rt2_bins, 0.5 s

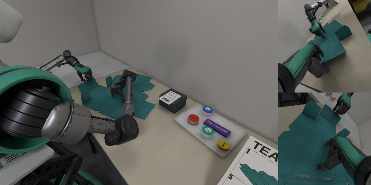R 533 -47 16, 1 1 -100, 18 98 1, 52, tips 14 -1 124, 14 89 125, 6 44 73, -10 41 65, -21 40 58. L 532 218 56, 3 -18 -98, -10 98 -18, 10, tips 17 -30 102, 17 -68 108, 6 -43 74, -10 -40 66, -22 -39 60. Base. Camera -36 -558 576, 70 43 -57, 51 -86 -2

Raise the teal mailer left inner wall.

0 128 128 128 128 128 128 123 128 128 128 128 128 128 128 128 128 128 128 128 128 128 128 128 109 127 147 130 128 245 128 128 128 129 133 127 128 128 128 128 128 128 128 128 128 128 128 128
